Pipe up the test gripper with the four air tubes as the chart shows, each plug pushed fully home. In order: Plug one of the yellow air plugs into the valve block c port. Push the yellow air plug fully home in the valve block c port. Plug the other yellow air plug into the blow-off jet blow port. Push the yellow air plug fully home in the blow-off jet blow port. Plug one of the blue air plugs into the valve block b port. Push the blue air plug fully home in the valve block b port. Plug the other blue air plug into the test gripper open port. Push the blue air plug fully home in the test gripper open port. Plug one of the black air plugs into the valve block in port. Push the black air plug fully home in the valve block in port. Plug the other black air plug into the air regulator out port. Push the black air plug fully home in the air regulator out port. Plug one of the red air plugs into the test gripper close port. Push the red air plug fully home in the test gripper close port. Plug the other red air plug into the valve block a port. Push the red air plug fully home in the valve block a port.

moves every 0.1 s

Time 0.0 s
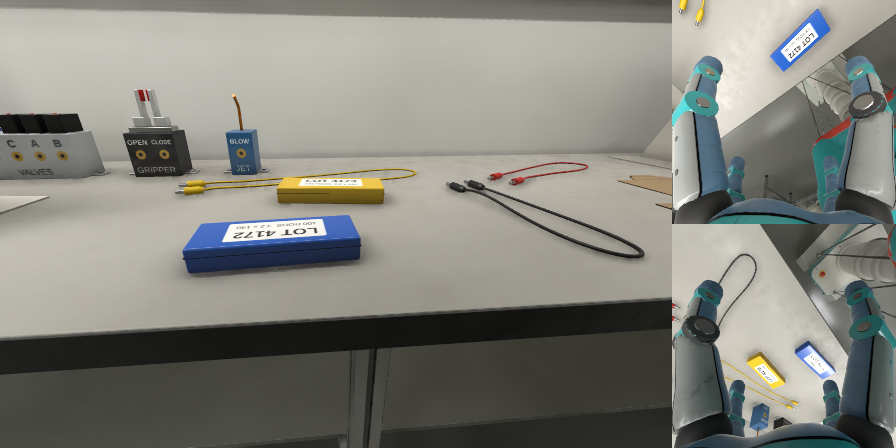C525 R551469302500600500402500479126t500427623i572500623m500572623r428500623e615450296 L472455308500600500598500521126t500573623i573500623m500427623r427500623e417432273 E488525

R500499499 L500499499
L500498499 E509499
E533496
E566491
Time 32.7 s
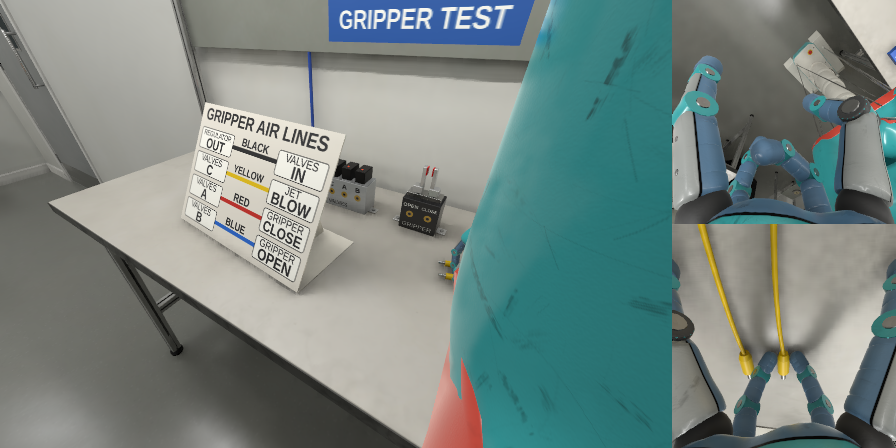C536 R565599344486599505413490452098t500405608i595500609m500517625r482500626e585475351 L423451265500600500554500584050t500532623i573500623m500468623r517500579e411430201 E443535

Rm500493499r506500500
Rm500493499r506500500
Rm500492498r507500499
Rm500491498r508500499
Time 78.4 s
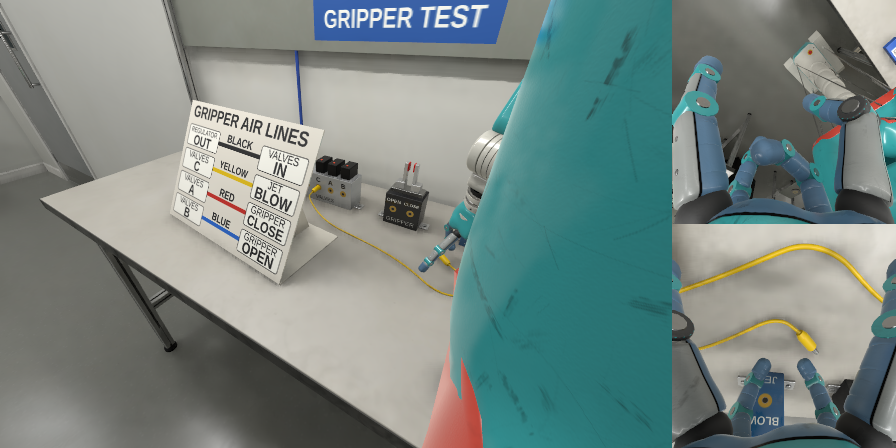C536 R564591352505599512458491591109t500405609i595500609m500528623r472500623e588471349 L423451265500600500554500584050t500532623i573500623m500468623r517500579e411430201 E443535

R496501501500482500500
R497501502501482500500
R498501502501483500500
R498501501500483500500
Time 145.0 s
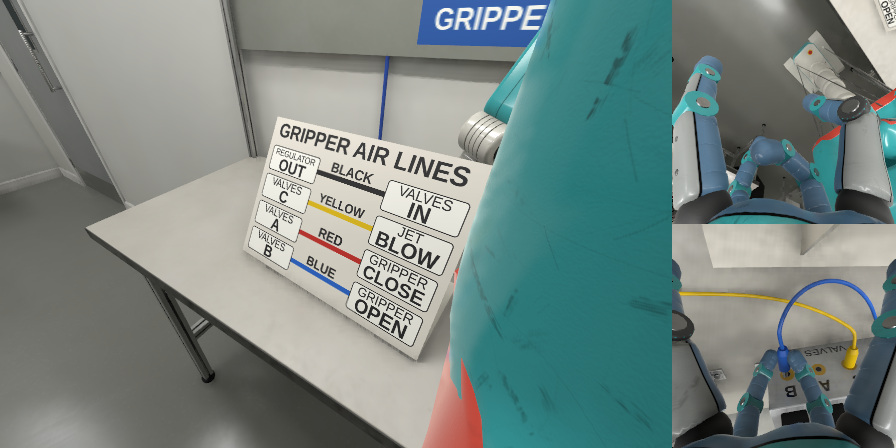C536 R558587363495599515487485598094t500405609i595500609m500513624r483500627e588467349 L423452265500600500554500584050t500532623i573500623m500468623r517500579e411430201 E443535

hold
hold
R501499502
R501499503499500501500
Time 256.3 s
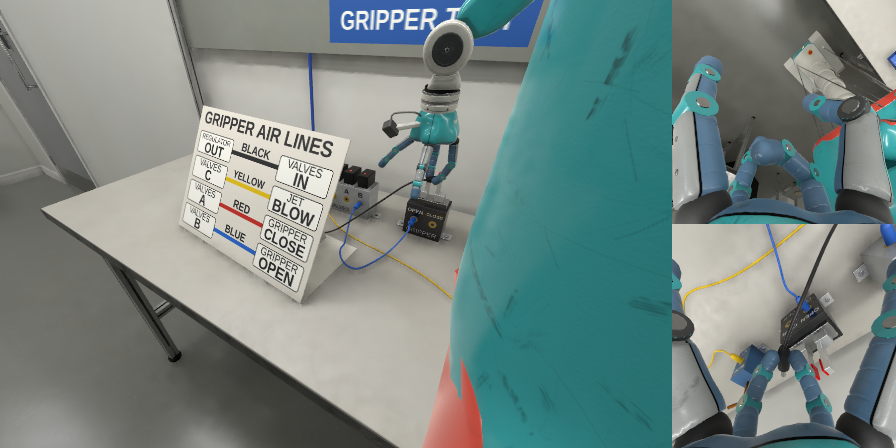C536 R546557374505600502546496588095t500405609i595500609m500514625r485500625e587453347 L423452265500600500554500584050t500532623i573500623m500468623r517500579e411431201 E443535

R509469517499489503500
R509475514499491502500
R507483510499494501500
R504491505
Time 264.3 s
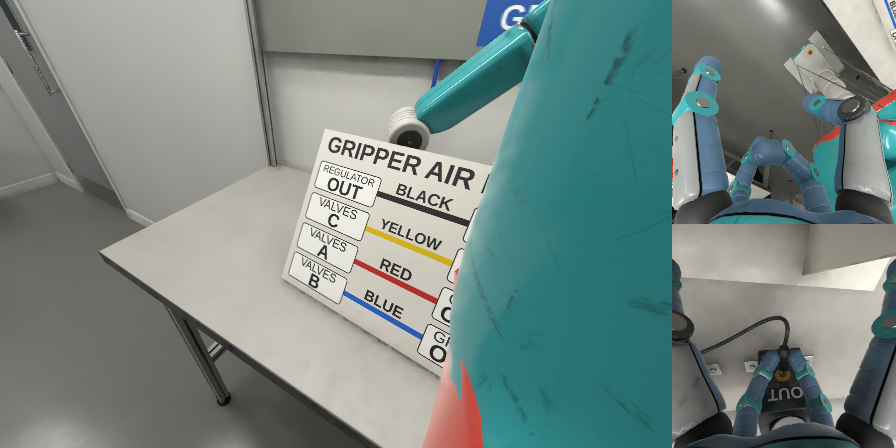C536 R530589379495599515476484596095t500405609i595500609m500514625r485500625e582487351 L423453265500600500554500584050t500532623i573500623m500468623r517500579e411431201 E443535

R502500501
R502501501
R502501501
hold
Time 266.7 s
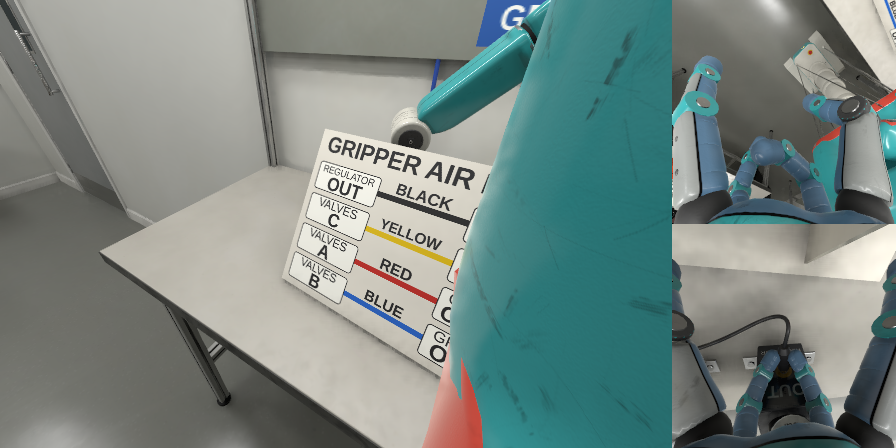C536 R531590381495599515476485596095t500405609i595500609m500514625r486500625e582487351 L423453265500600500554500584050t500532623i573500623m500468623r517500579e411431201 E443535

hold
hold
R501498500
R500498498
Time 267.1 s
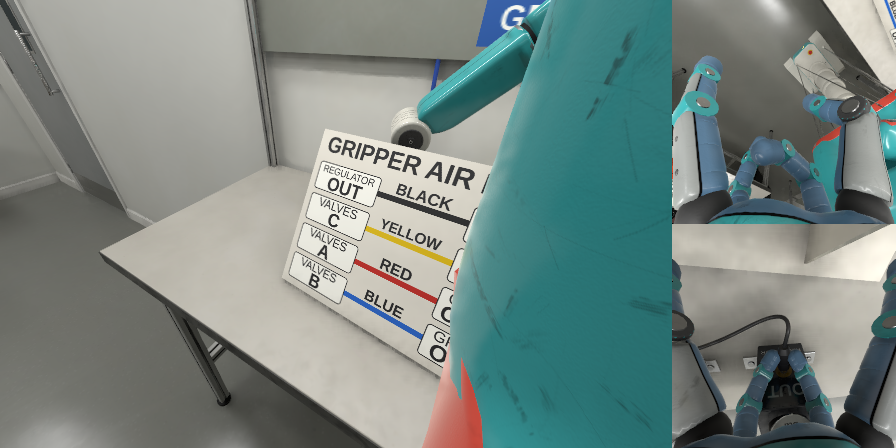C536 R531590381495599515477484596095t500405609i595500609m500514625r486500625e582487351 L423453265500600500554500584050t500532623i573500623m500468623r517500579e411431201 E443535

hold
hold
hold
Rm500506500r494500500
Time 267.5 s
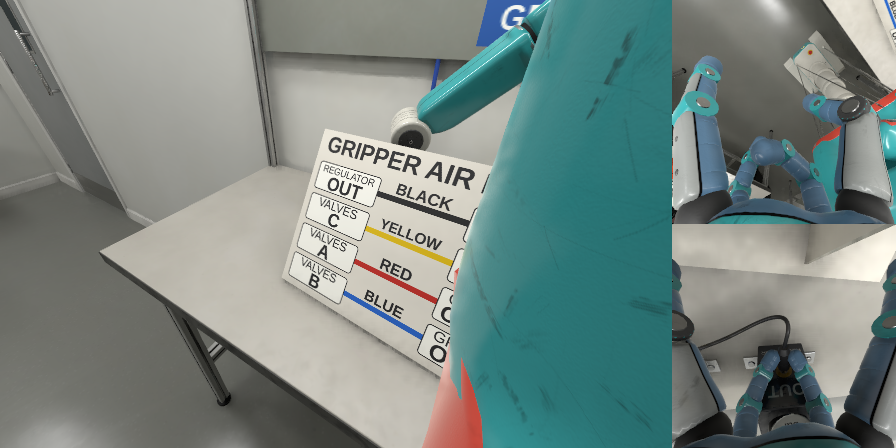C536 R531590381495599515476484596095t500405609i595500609m500514625r485500625e582487351 L423453265500600500554500584050t500532623i573500623m500468623r517500579e411431201 E443535

hold
Rm500506500r494500500
Rm500506499r494500499
hold
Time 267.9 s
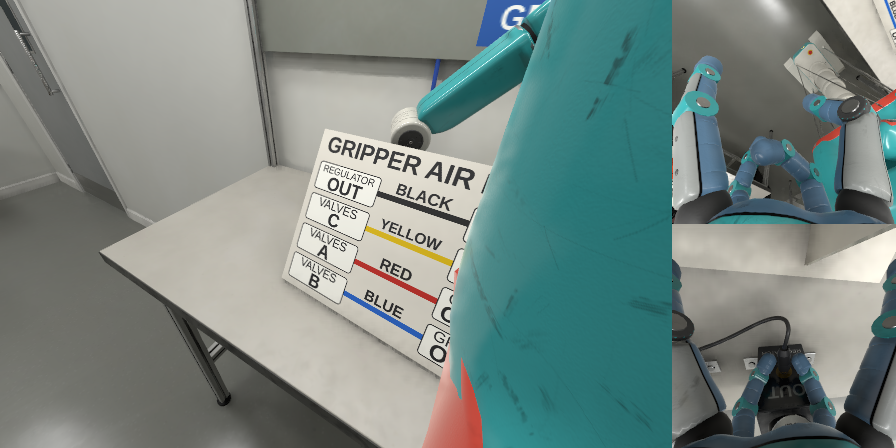C536 R531590380495599515476484596102t500405609i595500609m500521624r479500624e582487351 L423453265500600500554500584050t500532623i573500623m500468623r517500579e411431201 E443535

hold
hold
hold
hold
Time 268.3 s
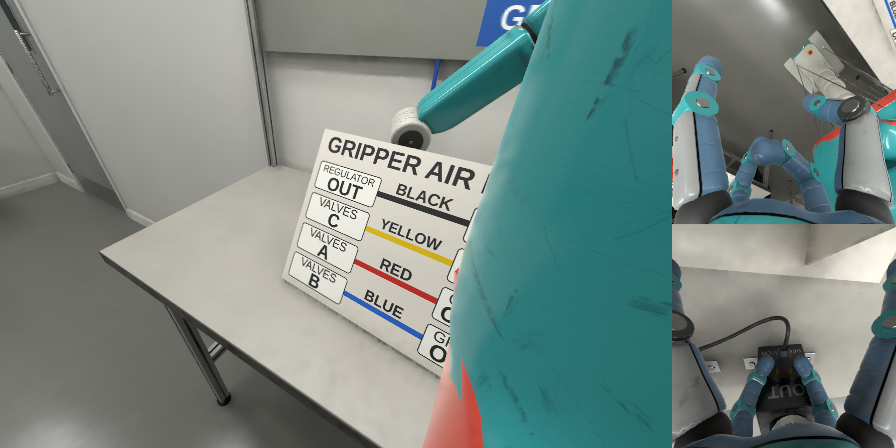C536 R531590380495599515476484596104t500405609i595500609m500523624r477500624e582487351 L423453265500600500554500584050t500532623i573500623m500468623r517500579e411431201 E443535

R499499496m500500499
R497500493499500501500
R496501492
R496501493r500500499
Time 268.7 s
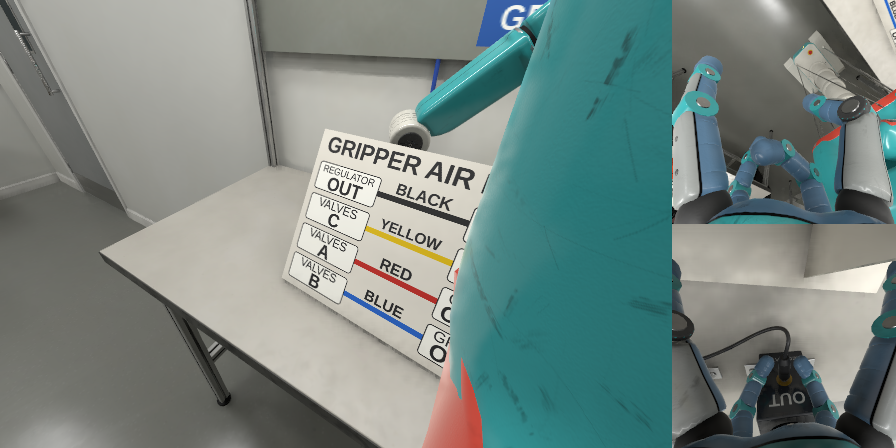C536 R530590378494599514477485596104t500405609i595500609m500523623r477500624e582487351 L423453265500600500554500584050t500532623i573500623m500468623r517500579e411431201 E443535

hold
hold
hold
hold
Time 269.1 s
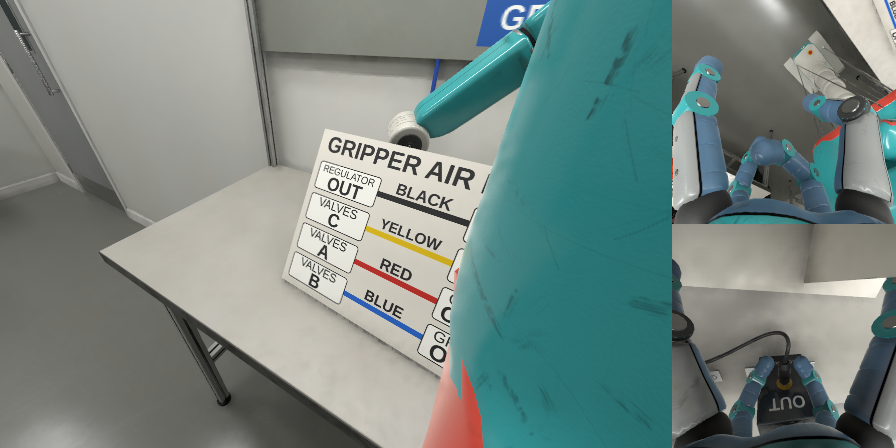C536 R529591377494599514477485596104t500405609i595500609m500523623r477500623e582488351 L423453265500600500554500584050t500532623i573500623m500468623r517500579e411431201 E443535

hold
hold
hold
Rm500494501r506500501
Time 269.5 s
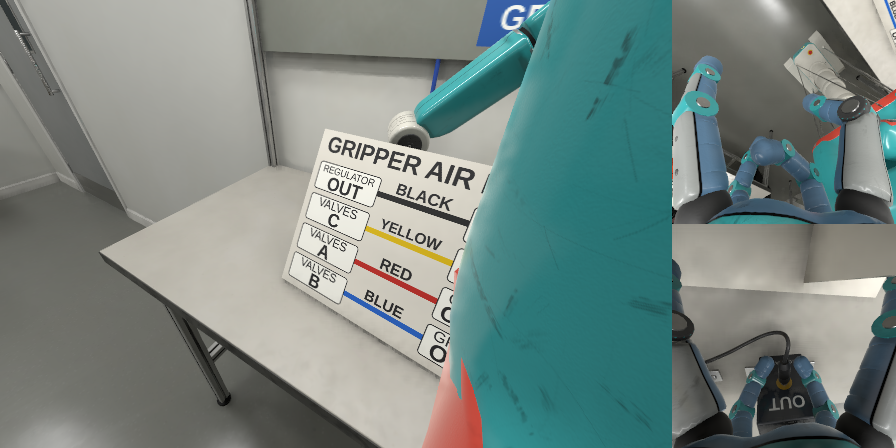C536 R529591377494599514477485596104t500405609i595500609m500523623r477500623e582488351 L423453265500600500554500584050t500532623i573500623m500468623r517500579e411431201 E443535

hold
Rm500494501r506500501
Rm500494501r506500501
Rm500494500r506500500
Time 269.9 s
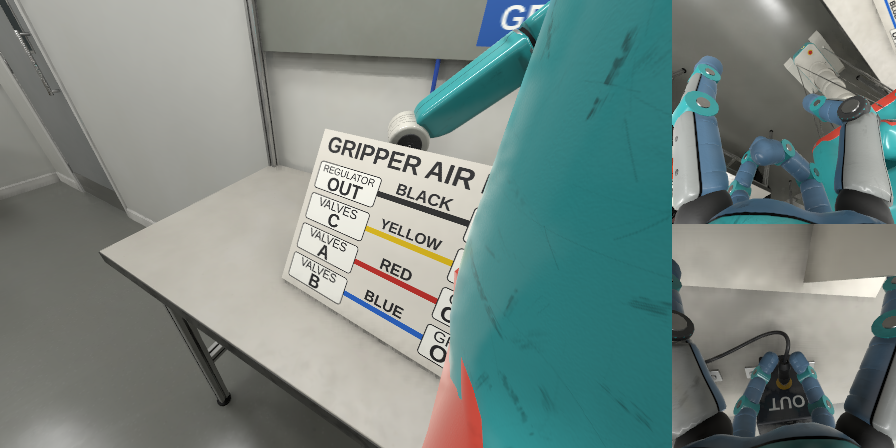C536 R529591377494599514477485596097t500405609i595500609m500516625r484500625e582488351 L423453265500600500554500584050t500532623i573500623m500468623r517500579e411431201 E443535

Rm500494500r506500500
Rm500492499r507500499
Rm500493499r507500499
hold
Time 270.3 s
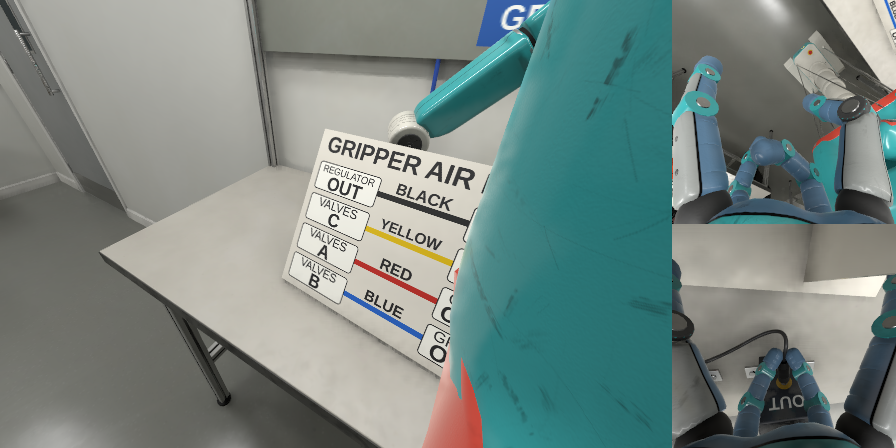C536 R529591378494599514477485596092t500405609i595500609m500511625r490500624e582488351 L423453265500600500554500584050t500532623i573500623m500468623r517500579e411431201 E443535

R501499499
Rm500496498
hold
hold
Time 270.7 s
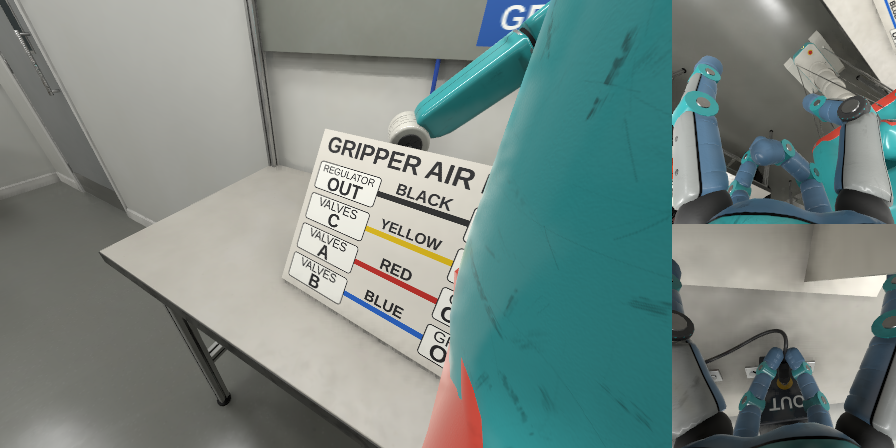C536 R530591378494599514477485596091t500405609i595500609m500511625r490500625e582488351 L423453265500600500554500584050t500532623i573500623m500468623r517500579e411431201 E443535

hold
R501498501
R502497502
R502497503
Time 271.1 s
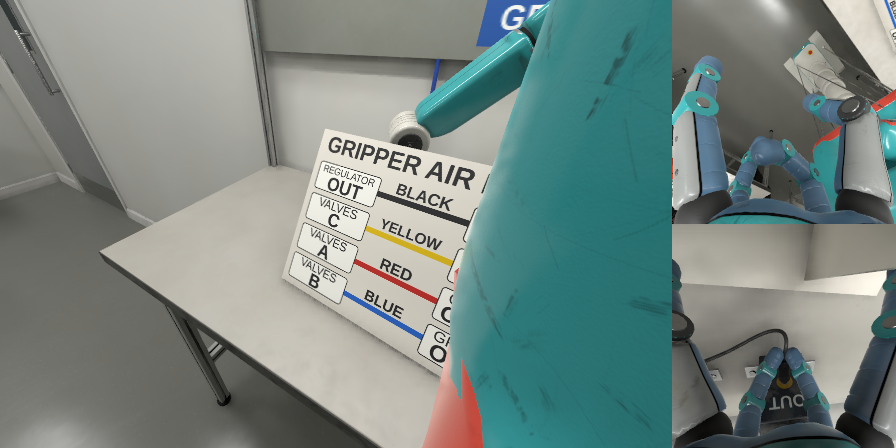C536 R530591378494599514477485596091t500405609i595500609m500510625r491500624e582488351 L423453265500600500554500584050t500532623i573500623m500468623r517500579e411431201 E443535

R503497504
R504498505m500496498r504500498
R504498506m500493497r506500497
R505499506m500491496r507500496
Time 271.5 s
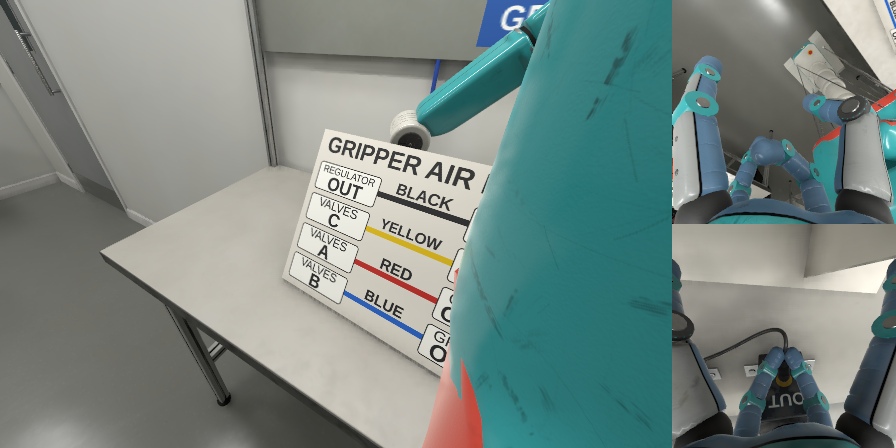C535 R530591379494599513477486596090t500405609i595500609m500509624r492500624e582488351 L423453265500600500554500584050t500532623i573500623m500468623r517500579e411431201 E443535

R506499507m500489495r508500495
R507499508m500488494r509500495
R507498509m500487493r509500495
R507498510
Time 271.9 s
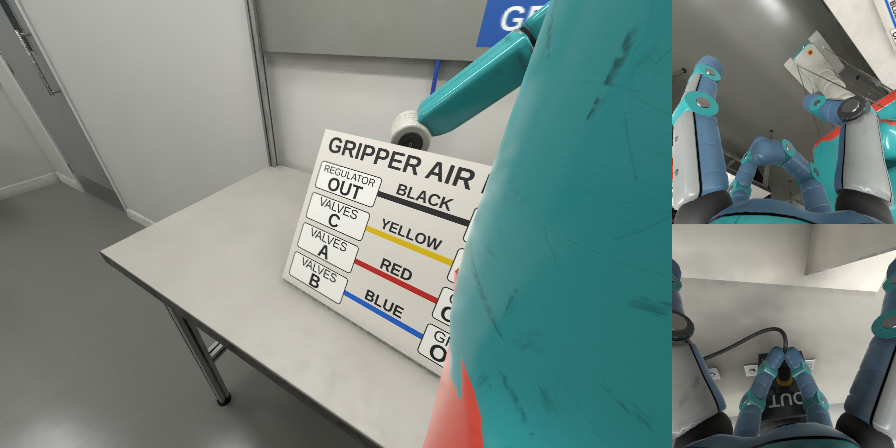C535 R531591379493599513476486596089t500405609i595500609m500508624r493500623e582488351 L423453265500600500554500584050t500532623i573500623m500468623r517500579e411431201 E443535

R508498511
R508498511
R507498509
hold
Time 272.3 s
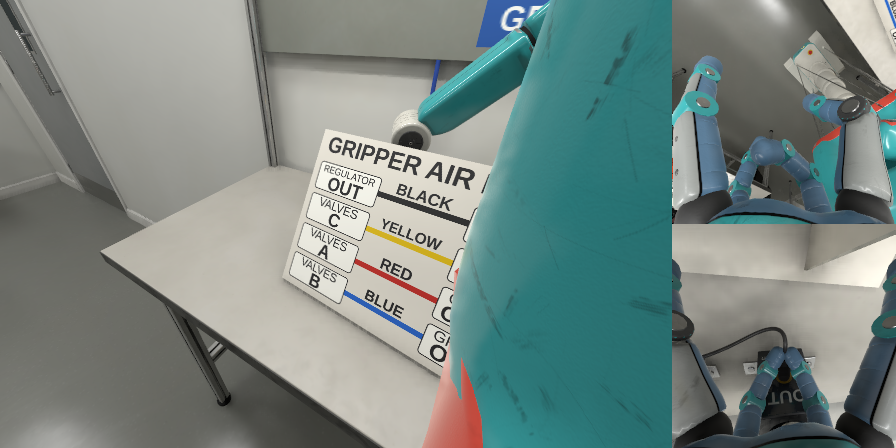C535 R531591380493599513476486596089t500405609i595500609m500508624r493500623e582487351 L423453265500600500554500584050t500532623i573500623m500468623r517500579e411431202 E443535

R507499509501501499500
hold
hold
R506498507
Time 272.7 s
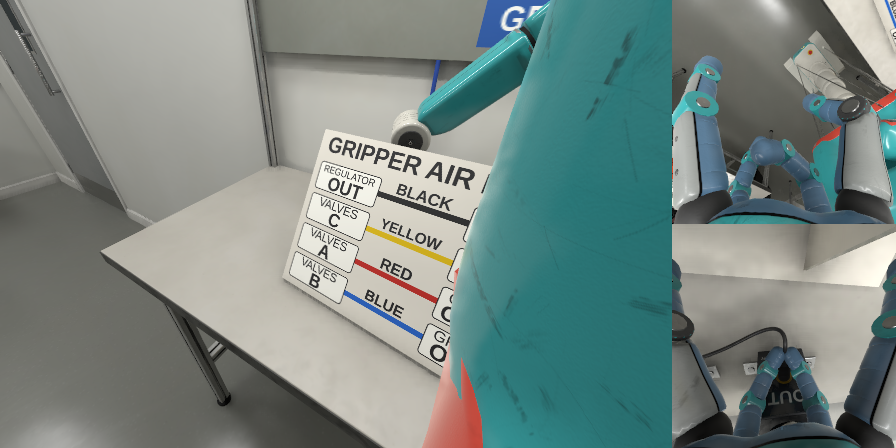C535 R531591381493599513477486596089t500405609i595500609m500508624r493500623e582488351 L423453265500600500554500584050t500532623i573500623m500468623r517500579e411431202 E443535

R504499504
R503499502
R502499500
R500499498m500498499r501500500
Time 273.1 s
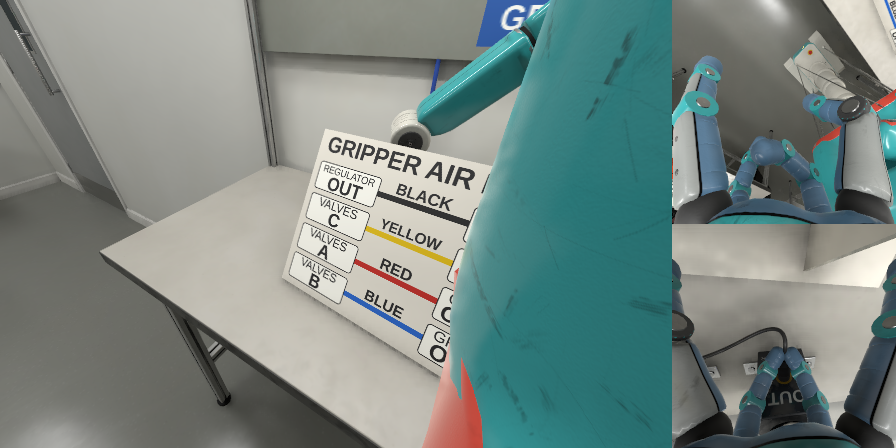C536 R531591380494599514477485596089t500405609i595500609m500508624r493500623e582488351 L423453265500600500554500584050t500532623i573500623m500468623r517500579e411431201 E443535

R499499497m500497499
R498498496m500495498r503500499
R498498495m500495498
Rm500496498r502500499
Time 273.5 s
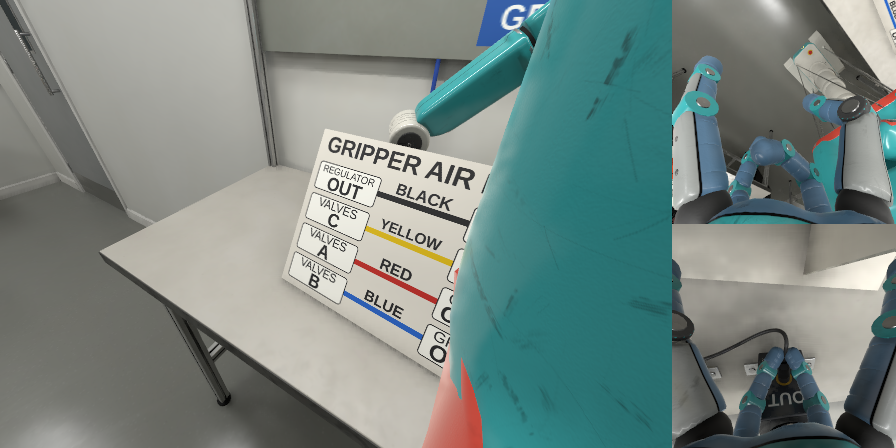C536 R530591379495599514477485596091t500405609i595500609m500510625r491500624e582488351 L423453265500600500554500584050t500532623i573500623m500468623r517500579e411431201 E443535

Rm500496498
Rm500496498
R499499497
hold
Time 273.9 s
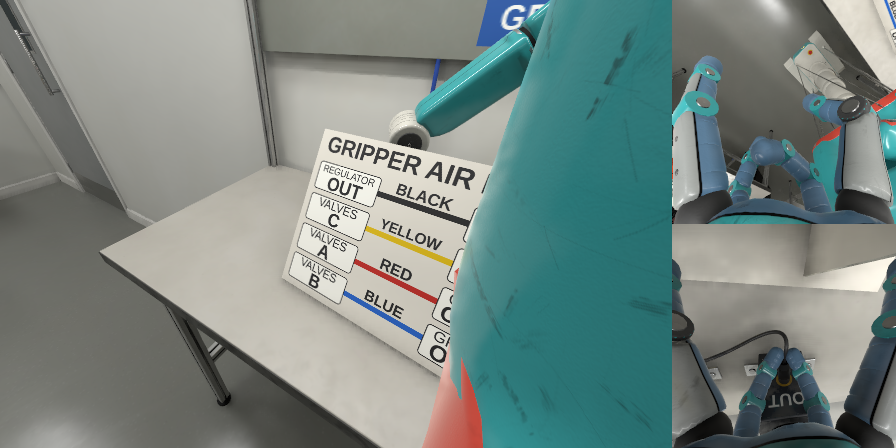C536 R530591379495599514477485596092t500405609i595500609m500511625r491500624e582488351 L423453265500600500554500584050t500532623i573500623m500468623r517500579e411431201 E443535

R500498498
R500498499
hold
R500498499
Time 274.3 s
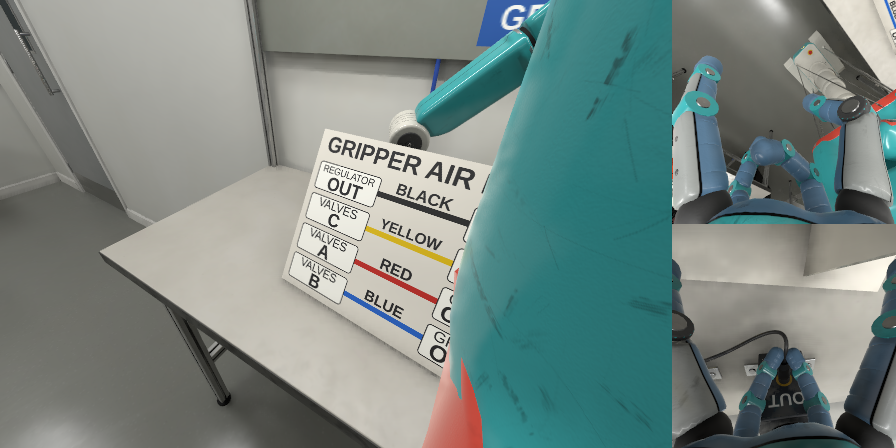C536 R530591379495599514477485596092t500405609i595500609m500511625r491500624e582488351 L423453265500600500554500584050t500532623i573500623m500468623r517500579e411431201 E443535

hold
hold
Rm500506500r494500500
hold
Rm500506500r494500500
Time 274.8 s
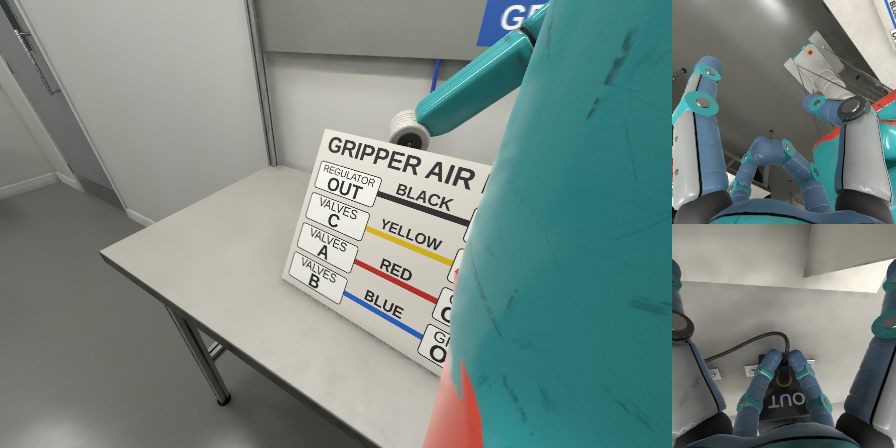C536 R530591378494599514477486596096t500405609i595500609m500515625r487500624e582488351 L423453265500600500554500584050t500532623i573500623m500468623r517500579e411431201 E443535

Rm500506500r494500500
Rm500506500r494500500
Rm500506499r494500499
Rm500506499r494500499
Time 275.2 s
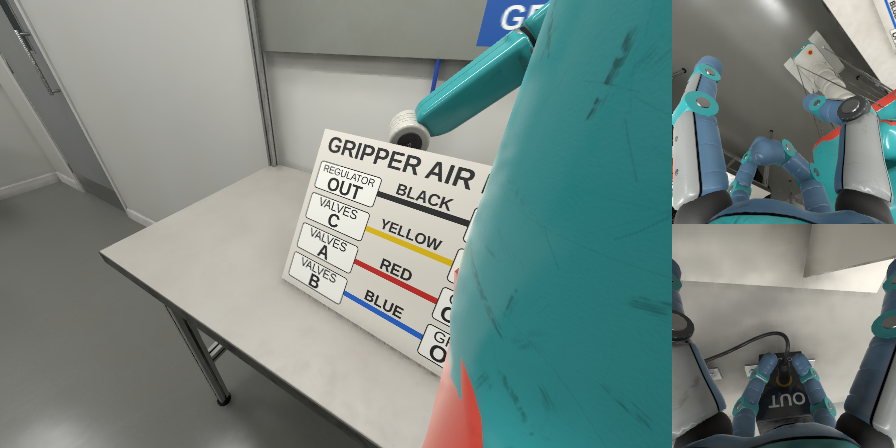C536 R530591379494599514477485596102t500405609i595500609m500521624r481500624e582488351 L423453265500600500554500584050t500532623i573500623m500468623r517500579e411431201 E443535

Rm500506499r494500499
Rm500506499r493500500
Rr493500500
hold
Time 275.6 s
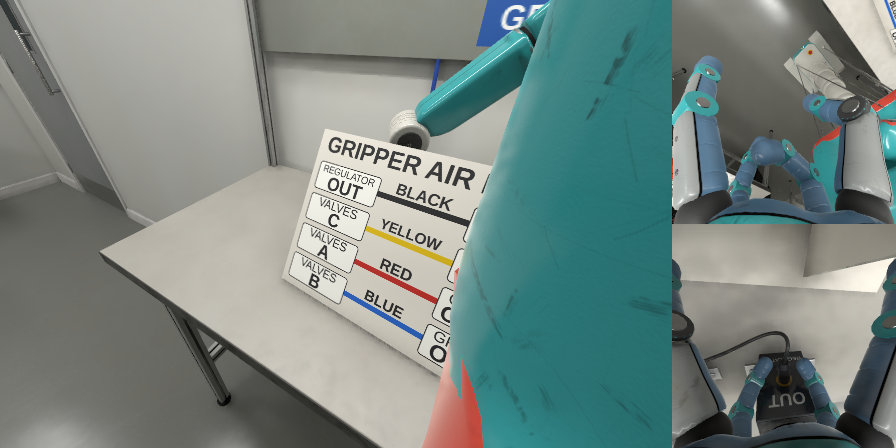C536 R530591379494599514477485596108t500405609i595500609m500527623r473500623e582488351 L423453265500600500554500584050t500532623i573500623m500468623r517500579e411431201 E443535

hold
R499494498r499500500
R499490496
R499486494499504500500
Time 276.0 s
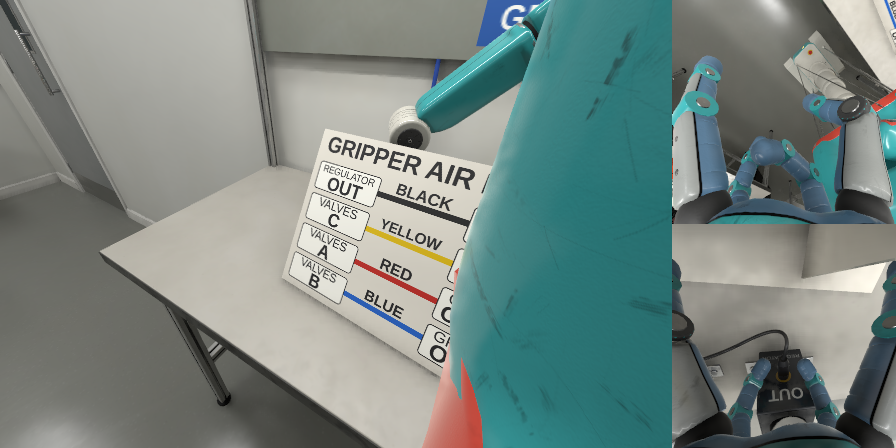C536 R530588378495599514478486596109t500405609i595500609m500528623r472500623e582486351 L423453265500600500554500584050t500532623i573500623m500468623r517500579e411431201 E443535

R501484491498509500500
R508483489497515500500
R515484488496519501500
R518484488496521501500
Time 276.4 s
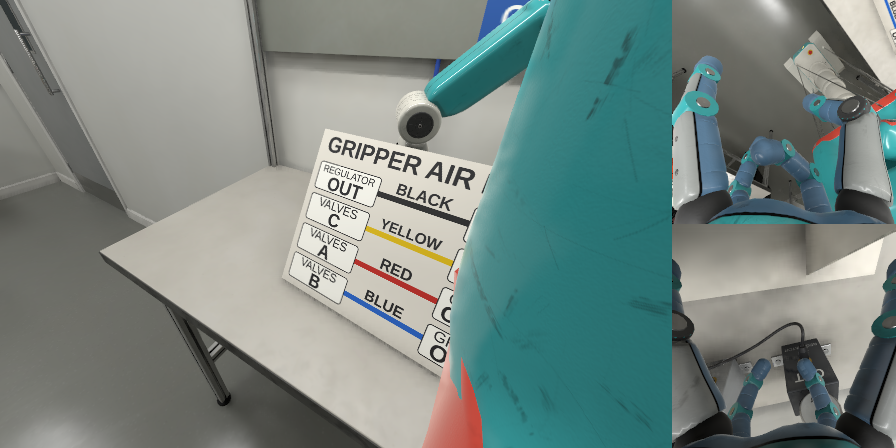C536 R534582373497599510501490599109t500405609i595500609m500528623r472500623e585480350 L423453265500600500554500584050t500532623i573500623m500468623r517500579e411431201 E443535

R519484489496520500500
R519483492496517500500
R518481496497513500500
R517479500497510500500
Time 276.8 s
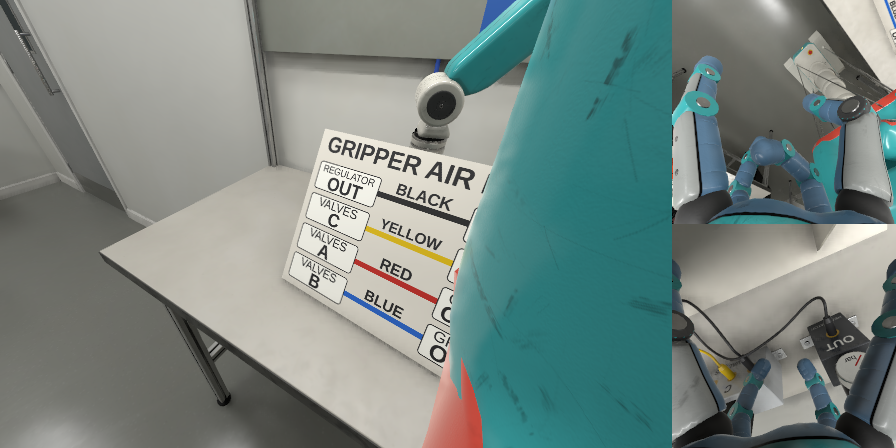C536 R542574370499600505525495597109t500405609i595500609m500528623r472500623e588469349 L423453265500600500554500584050t500532623i573500623m500468623r517500579e411431201 E443535

R516478503497508501500
R513478505497505500500
R510477506498501500500
R508476508498498500500
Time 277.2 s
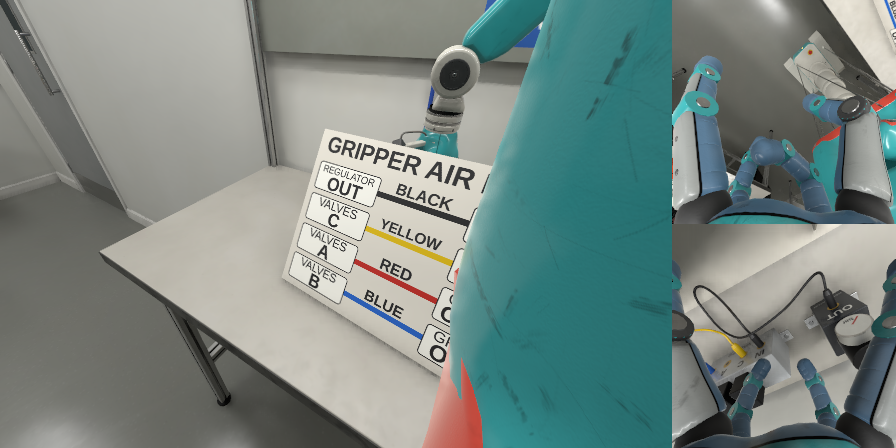C536 R546565372498600502530499595109t500405609i595500609m500528623r472500623e588458347 L423453265500600500554500584050t500532623i573500623m500468623r517500579e411431201 E443535

R508476509498496499500
R508476508499494499500
R507477507499491499500
R507478505499484499500
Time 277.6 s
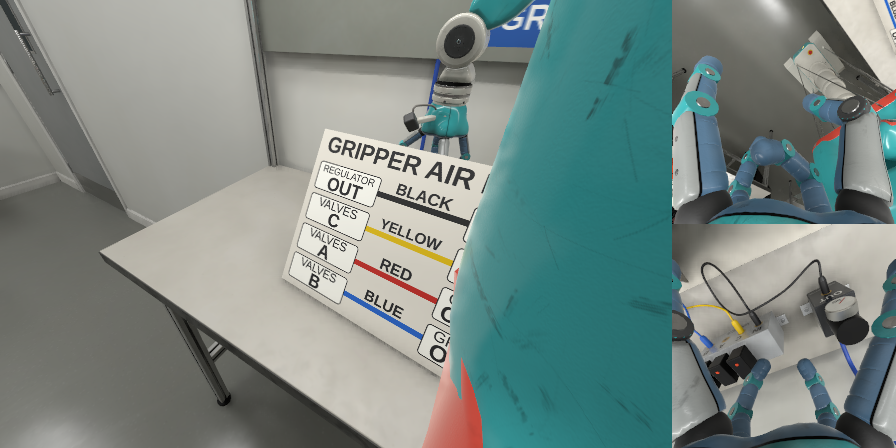C536 R550556376500600500519500598109t500405609i595500609m500528623r472500623e587449345 L423453265500600500554500584050t500532623i573500623m500468623r517500579e411431201 E443535

R506479505500476500500
R505480504500473500500
R505482503500473500500
R504485501500472500500
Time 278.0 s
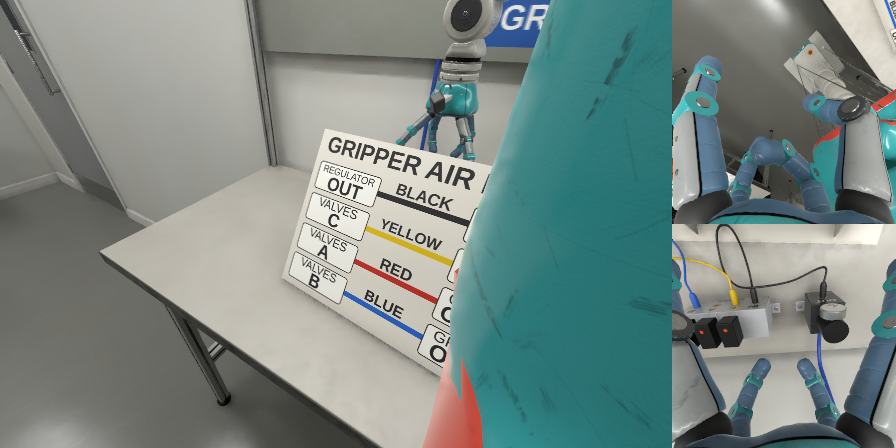C536 R552548378500600500479500598109t500405609i595500609m500528623r472500623e586441343 L423453265500600500554500584050t500532623i573500623m500468623r517500579e411431201 E443535

R503489500500472500500
R502493498501472500500
R501495497502473500500
R501495497502473500500
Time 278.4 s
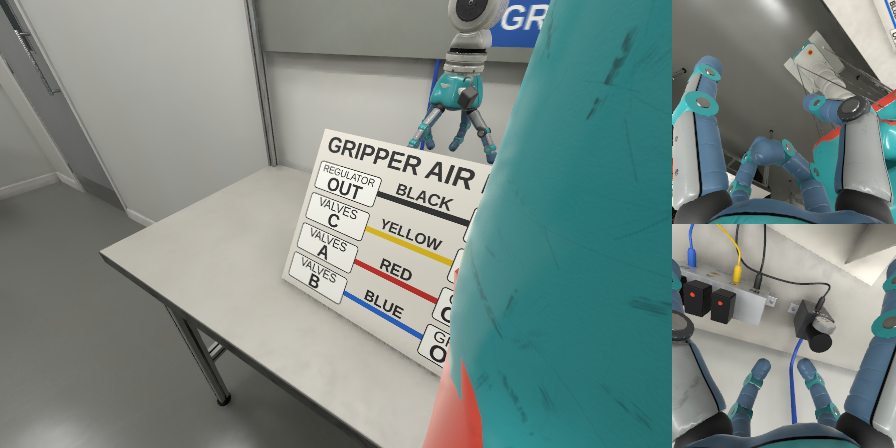C536 R552546377500600502441498581109t500405609i595500609m500528623r472500623e585438341 L423453265500600500554500584050t500532623i573500623m500468623r517500579e411431201 E443535

R501495496501472500500
R500496496501472500500
R500496496502473500500
R500497496502473500500
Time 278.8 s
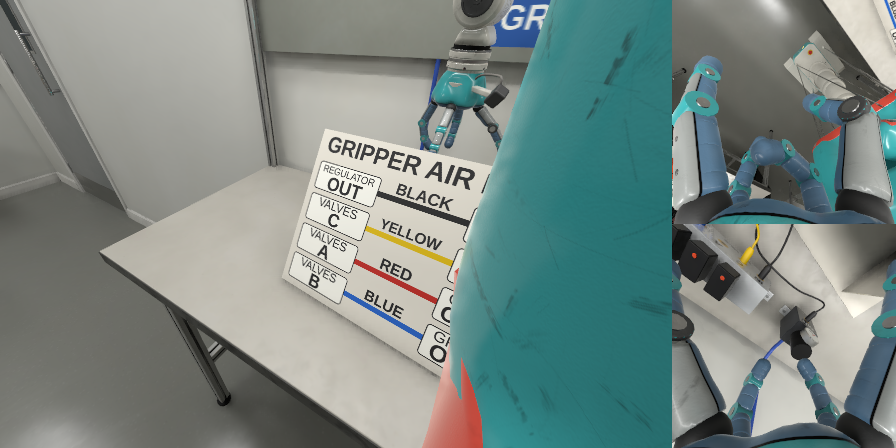C536 R552544375499600504414497550109t500405609i595500609m500528623r472500623e585436340 L423453265500600500554500584050t500532623i573500623m500468623r517500579e411431201 E443535

R499498496501472500500
R499498496501472500500
R499498496501473501500
R499499496501473501500
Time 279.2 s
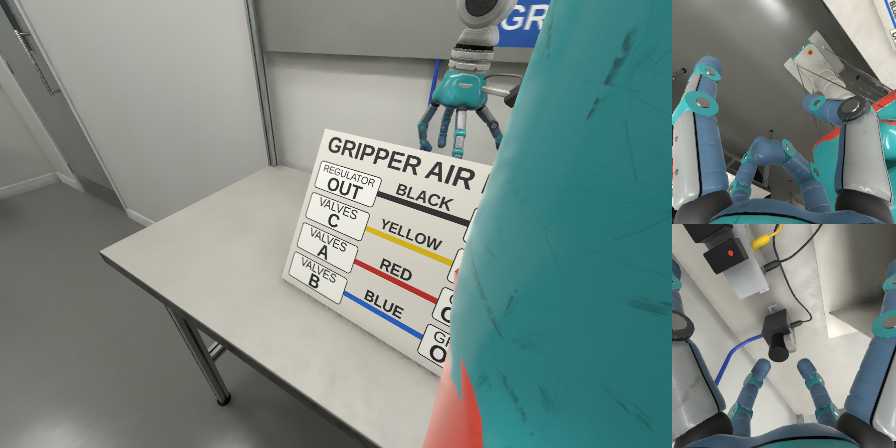C536 R551544374496600504401496511109t500405609i595500609m500528623r472500623e586435339 L423453265500600500554500584050t500532623i573500623m500468623r517500579e411431201 E443535

R499499496501472501500
R499499496501473501500
R499499496501473502500
R500499496501472502500
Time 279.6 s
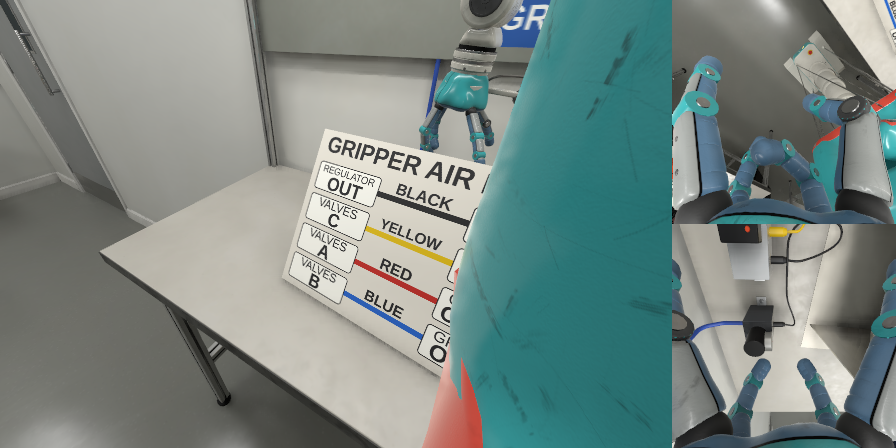C536 R551545372493600503405494470109t500405609i595500609m500528623r472500623e587435338 L423453265500600500554500584050t500532623i573500623m500468623r517500579e411431201 E443535

R500500497501473501500
R499501497501475501500
R500501497500479501500
R500500497500484501500
